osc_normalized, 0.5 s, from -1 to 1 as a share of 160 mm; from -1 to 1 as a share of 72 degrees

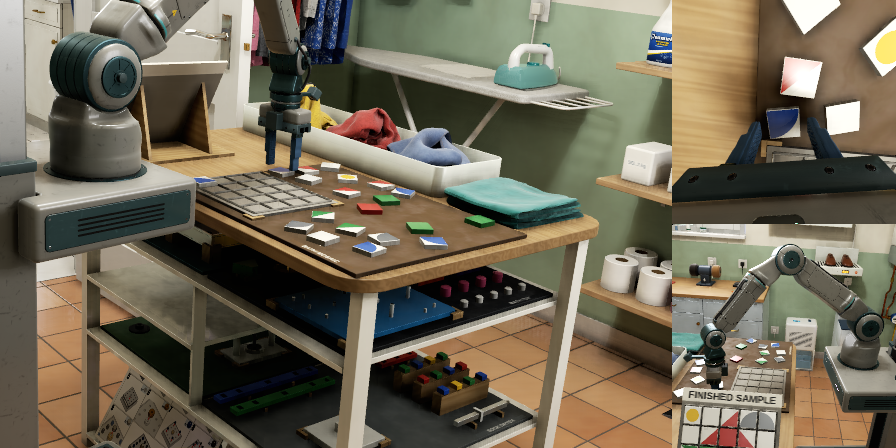R 609 112 37, 0 -1 -100, 8 -100 1, 57. Base. Camera -800 -1265 523, 72 62 -30, 67 -74 8

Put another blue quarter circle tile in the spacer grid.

[0.001, -0.003, -0.062, 0.007, -0.001, 0.000, -0.04, 0.000, 0.000, 0.000]
